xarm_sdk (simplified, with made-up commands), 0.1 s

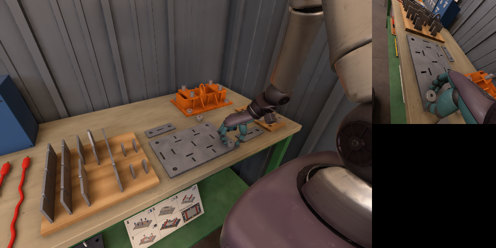R 413 -135 9, -1 0 -100, 71 71 0, 31, tips 15 23 125, 24 69 126, 6 69 125, -10 43 56, -22 42 51. Base. Camera 60 273 434, 71 -42 -56, -50 -87 1
arm.set_servo_cartesian([412.8, -135.5, 8.7, -179.8, -0.4, 135.1])
arm.set_gripper_position(270)
arm.move_thumb(15.1, 23.2, 124.5)
arm.move_index(24.0, 68.7, 125.9)
arm.move_middle(6.0, 68.6, 125.4)
arm.move_ring(-10.3, 42.6, 56.2)
arm.move_little(-22.5, 41.8, 51.3)
base.move(0.0, 0.0, 0.0)

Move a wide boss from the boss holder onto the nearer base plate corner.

arm.set_servo_cartesian([413.8, -140.6, 28.1, -179.9, -0.5, 135.2])
arm.set_gripper_position(328)
arm.move_thumb(15.1, 19.2, 124.5)
arm.move_index(24.0, 74.7, 125.9)
arm.move_middle(6.0, 73.6, 125.4)
arm.move_ring(-10.3, 39.6, 59.2)
arm.move_little(-21.4, 39.8, 56.3)
base.move(0.0, -0.1, 0.0)
